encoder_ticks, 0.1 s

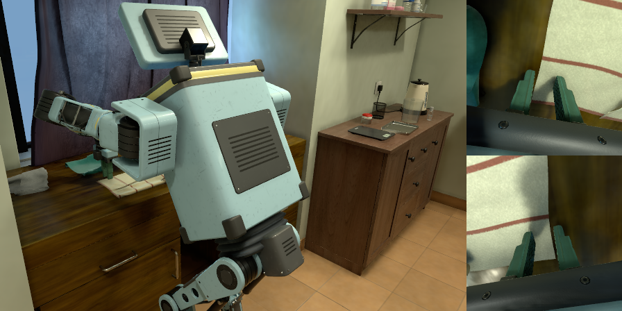R joints 131 15 -125 85 105 -59 -27, 544 -89 779, 0 0 -100, 100 0 0, 26. L joints 127 17 -120 82 102 -63 -30, 557 98 780, -1 0 -100, -100 0 1, 26. Torso joints 365. Base. Camera -731 745 1399, 63 -69 -36, -73 -69 4
3534,2220,624,3021,3240,1374,1741,26,3496,2243,678,2986,3208,1327,1712,26,365,0,0,2048

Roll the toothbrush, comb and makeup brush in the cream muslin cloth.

3518,2226,641,3018,3220,1364,1745,26,3500,2238,662,2983,3216,1341,1709,26,365,0,0,2048
